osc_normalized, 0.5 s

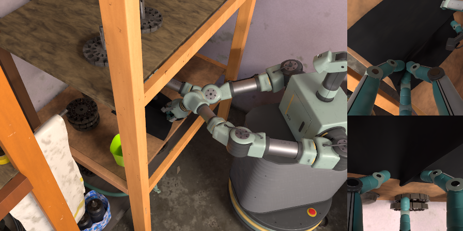R 747 -459 602, 46 -33 -83, 84 47 28, 60, tips 0 -37 146, 32 20 146, -34 19 147. L 580 -262 645, 34 -43 -84, 52 -66 54, 4, tips 0 10 148, 10 -3 147, -8 -3 147. Camera 817 760 1920, -15 -61 -77, -98 21 3

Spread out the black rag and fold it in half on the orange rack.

[-0.014, 0.011, -0.016, 0.000, 0.000, 0.000, 0.36, 0.000, 0.032, -0.002, -0.026, -0.012, -0.001, 0.031, -0.016, 0.000, 0.000, 0.000, 0.000, 0.000, 0.000, 0.000, 0.66, 0.000, 0.000, 0.000, 0.000, 0.000, 0.000, 0.000, 0.000, 0.000]
